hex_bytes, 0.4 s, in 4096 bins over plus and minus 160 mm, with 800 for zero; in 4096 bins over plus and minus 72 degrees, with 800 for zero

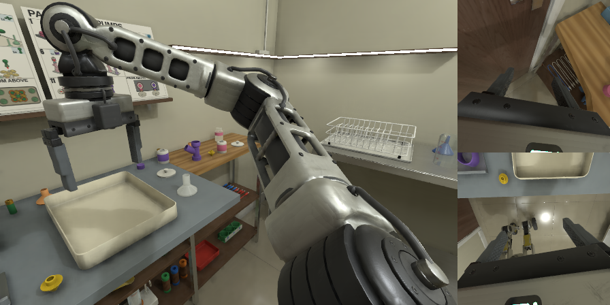R -213 158 338, 0 100 0, 49 0 87, 110. L -756 304 -238, -67 74 -5, -7 0 100, 76. Base. Head -62 21. Camera 430, 0 36 93, 100 0 0

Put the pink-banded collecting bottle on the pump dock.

80280B80180080080000080180A80080080080050580080070D800800
